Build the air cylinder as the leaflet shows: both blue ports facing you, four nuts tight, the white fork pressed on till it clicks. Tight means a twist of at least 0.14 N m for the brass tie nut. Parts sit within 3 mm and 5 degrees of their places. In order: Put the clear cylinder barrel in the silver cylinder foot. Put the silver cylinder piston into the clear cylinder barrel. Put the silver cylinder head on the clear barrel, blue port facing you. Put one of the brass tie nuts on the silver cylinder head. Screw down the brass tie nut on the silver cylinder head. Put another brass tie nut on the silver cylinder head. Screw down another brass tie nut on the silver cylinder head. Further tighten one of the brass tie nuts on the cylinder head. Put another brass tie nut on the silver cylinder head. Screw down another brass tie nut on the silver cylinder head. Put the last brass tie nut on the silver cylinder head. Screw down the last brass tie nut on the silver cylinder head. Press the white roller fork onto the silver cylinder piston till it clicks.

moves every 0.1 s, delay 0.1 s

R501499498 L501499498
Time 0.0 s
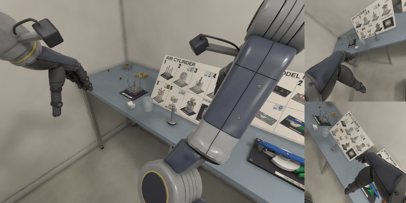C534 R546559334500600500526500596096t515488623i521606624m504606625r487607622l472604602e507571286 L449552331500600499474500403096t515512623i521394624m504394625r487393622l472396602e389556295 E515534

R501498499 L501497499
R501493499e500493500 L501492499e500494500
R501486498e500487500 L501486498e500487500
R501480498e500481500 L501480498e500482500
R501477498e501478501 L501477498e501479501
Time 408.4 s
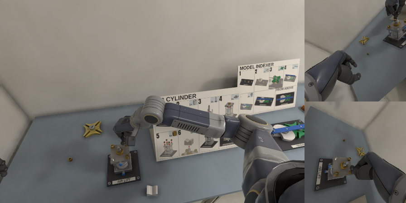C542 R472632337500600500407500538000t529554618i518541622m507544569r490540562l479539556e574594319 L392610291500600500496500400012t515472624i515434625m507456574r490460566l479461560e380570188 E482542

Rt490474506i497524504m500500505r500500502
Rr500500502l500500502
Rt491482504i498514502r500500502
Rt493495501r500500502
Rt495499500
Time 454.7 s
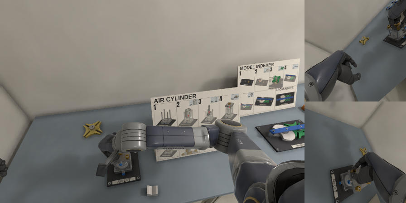C542 R461636321500600500421500562000t515536624i517558625m507544567r491540559l479539554e560600320 L392610291500600500496500400012t515472624i515434625m507456574r490460566l479461560e380570188 E482542

R500500499500551499500t503516494i502482493m500500497r499501498e449512495
R501499500500547499500t503515495i503484494m500500497l500501499
R501499500501541499500i503485494m500501498l500501499
R501500499501528499500t503515495r500501499
R502500499500513499500t503515495i502487495l500501499
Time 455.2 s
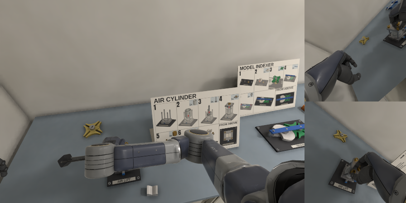C542 R461636321499600500494500600001t515535624i517557625m507545563r490541557l478541552e536608317 L392611291500600500496500400012t515472624i515434625m507456574r490460566l479461560e381570188 E482542

Rr500501499
Rt503516494i501486494r500502499
R501499499
Rt501508497i501492497r500501500
Rt499500500i501500500r500499500
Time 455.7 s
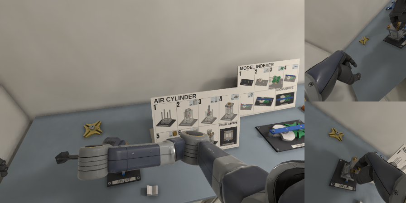C542 R461636321500600500500500600002t516535624i516558625m507545563r490543556l478542551e533608316 L392611291500600500496500400012t515472624i515434625m507456574r490460566l479461560e380570188 E482542

R501499499500489500500t500498500i501501500e511496506
R501499499500470500500t500497500i501502500r500499500
R502500500500456500500t500496500i500503500e545493509
R502500499500452500500
R502499499500451500500e547488505
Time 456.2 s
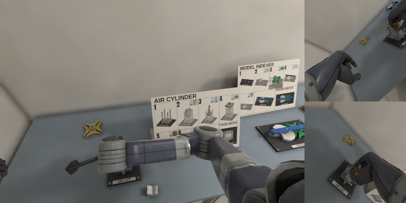C542 R461637321501600500447500585008t515530624i517562625m507545563r490542556l478542551e549605319 L392610291500600501496501400012t515472624i515434625m507456574r490460566l479461560e380570188 E482542

R501499499499451501500i499502500m500499504r500499502l500499503
R501499499499453501500t500499500i499502500m500499506r500499506e534481505
R501499499500454501500r500499505l501498506
R501499500500455501500i499501500m500498505
R501499500499456501500m499498504r500500502l500500503
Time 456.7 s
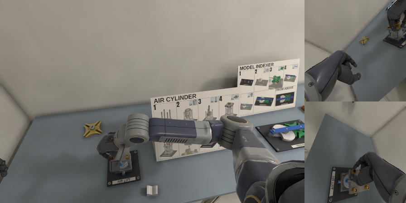C542 R461637321501600501402501520010t515529624i516564625m507544569r490541561l479540555e563597322 L392611291500600501496501400012t515472624i515434625m507456574r490460566l479461560e380570188 E482542

R501499500499456501500m499499504r500500502l500500502
R501499500499454500500l500500502
R500499499499457501500r500500502
R500498498500473501500m500501501r500500502
R501499499m500501501r500500502l500499501
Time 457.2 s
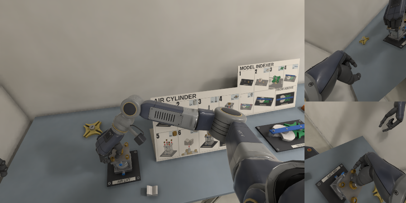C542 R461636321500600500417500445010t515529624i515565625m506542573r490541564l478540559e558592325 L392611291500600500496500400012t515472624i515434625m507456574r490460566l479461560e380570188 E482542

R502499499500499500500r500500502
Rm500501501
Rt500504500i500496500
R501500500
R501500500500501500500i500496500
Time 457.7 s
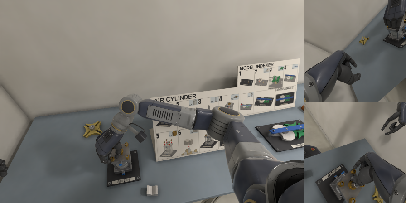C542 R461636321500600500419500442008t515531624i515563625m506544574r490541566l478539560e556592326 L392611291500600500496501400012t515472624i515434625m507456574r490460566l479461560e380570188 E482542

R501500500500502500500t500503500i501496500
R501499499500505500500t500503500
R501499499500516500500t500503499i501495499r500500499e512500498
R502500499501528500500t502516494i503483493m500500497r500500497l501501498
R502500499501537500500t504528487i505473486e519506493
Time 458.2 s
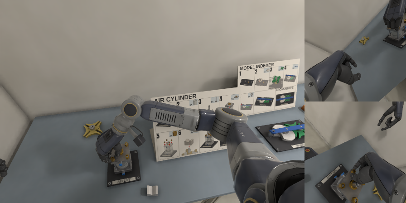C542 R461636321500600500407501463002t515535624i516559625m506544574r490541565l478539559e561592325 L392611291500600500496500400012t515472624i515434625m507456574r490460566l479461560e381570188 E482542

R502500499500542500500t504526489m500500497r500500497l501501497
R501500499500544500500t504526489i504473487m500500497r500500497
R501499499500544500500t504526488m500500497l500500498
R501499499500545500500m500500497r500500497l500500498
R501500499501549500500t505524489i504475488m500500497l500500498
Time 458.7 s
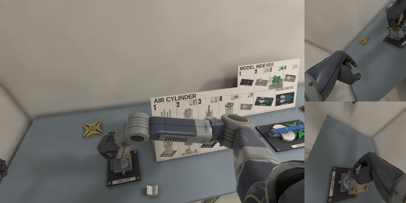C542 R461637321500600499409501542000t513536623i517558625m506544569r490541561l479540555e562598321 L392611291500600500496500400012t515472624i515434625m507456574r490460566l479461560e380570188 E482542

R501499500501553500500t506522491i503477489m500500497r500500497l500501498
R501499500501554500500t506520492i503479491m500500497l500501498e452516495
R501500500501551500500t505520493i504480492m500500497r499501497l500501498
R502499500500545499500t504519493i504482492m500500497l500501498e453507493
R501499499500536499500t503518493i501483493m500501498l500501498
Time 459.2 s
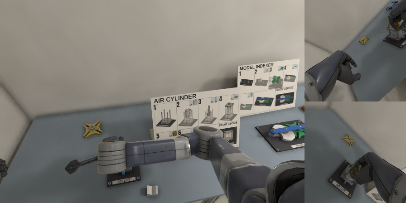C542 R461637321499600500473500596000t515535624i523556625m506544565r490541557l478541553e543606319 L392611291500600500496500400012t515472624i515434625m507456574r490460566l479461560e380570188 E482542

R500500499501520499500t506516494i494486493r500501499
Rt509515495i497487494m500501499r500502499
Ri501487495
Rt507517494i502486495
Rt504518493i502485494
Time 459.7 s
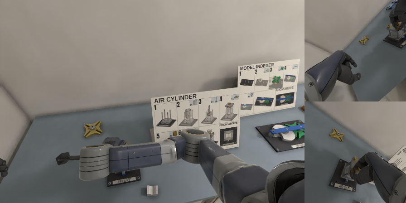C542 R461637321500600501498499600002t517535624i516557625m506545563r490543556l478542551e534607316 L392611291500600500496500400012t515472624i515434625m507456574r490460566l479461560e381570188 E482542

Rt501517494
Rt500508497i501492497
R501499499500499500500t500499500i500499500
R501499499499487500500t500498500i500501500
R501500500499470500500t500497500i500502500e531495509
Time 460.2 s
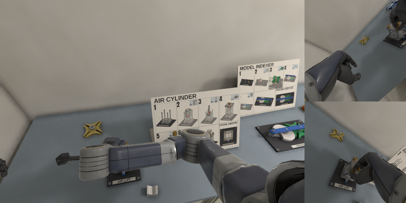C542 R461636321500600500495500600003t518534624i516559625m506545562r490543556l478542551e534607316 L392611291500600500496500400012t515472624i515434625m507456574r490460566l479461560e381570188 E482542

R502500500500458500500t500496500i500503499
R502499499500454501500e547490507
R502499499500454501500
R501499499500454501500t499499500i500502500m500499504r500498504l500499503
R501499499500453500500t498499501i499502501r500499504e532480505
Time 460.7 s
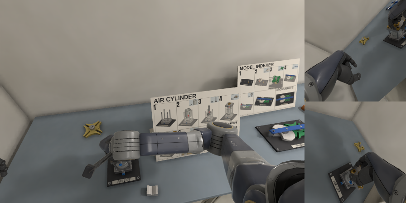C542 R461637321501600500425501567009t518530624i516563625m506545563r490543556l478542551e554603320 L392610291500600501496501400012t515472624i515434625m507456574r490460566l479461560e380570188 E482542

R501499500500453500500m500499508r500498507l501498506
R501499500499454501500t498499501m500500505l500499503
R501499500499456501500m500500503r500500504l500500503
R501498501499456501500t499500500m500500502r500500502l500500502
R501498500499454501500m500500502r500500502
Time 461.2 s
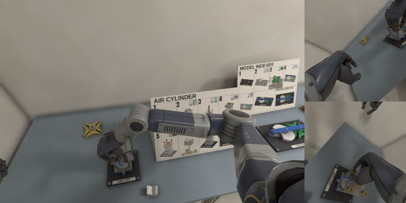C542 R461637321501600501401501487011t516529625i515565626m507544570r490541563l478540557e564593323 L392611291500600500496501400012t515472624i515434625m507456574r490460566l479461560e380570188 E482542

R500498499499464502500
R500499499500483502500m500500502r500500502l501500501
Rm500500502
R502499499500499500500
Rm500500502l500499501
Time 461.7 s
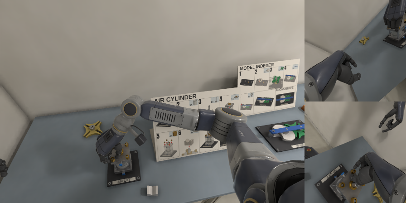C542 R461637321499600500414499448010t515529625i515565626m507544573r490541566l479540559e558592325 L392611291500600500496500400012t515472624i515434625m507456574r490460566l479461560e381570188 E482542

Rr500499500
R501500500500506500500
R501500500500517500500e511498499
R502500499500518500500
R502499499500510500500
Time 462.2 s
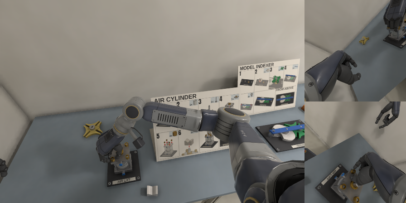C542 R461636321500600500408500462010t515529625i515565626m507544574r490540566l479539560e560592325 L392611291500600500496500400012t515472624i515434625m507456574r490460566l479461560e381570188 E482542

hold
hold
Rt500505500i501495500
R501500500501501500500t500506500i501494500
Ri501494500
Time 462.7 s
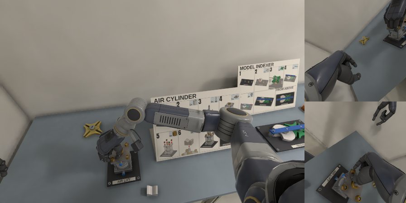C542 R461636321500600500406500467007t515531625i515563626m507544574r490540566l479539560e561591325 L392611291500600500496500400012t515472624i515434625m507456574r490460566l479461560e380570188 E482542

R501499499500504500500t500505498i501495498m499500499
R501499499500515500500t501511496i502488496m500500497r500500497l501501498
R502500499500526500500t501514495i502486495
R502500498500535500500t502517494i502484494m500500497r500500497l501500497e507509494
R501499498500540500500t503522491i504478490m500500497r500500497l500500497
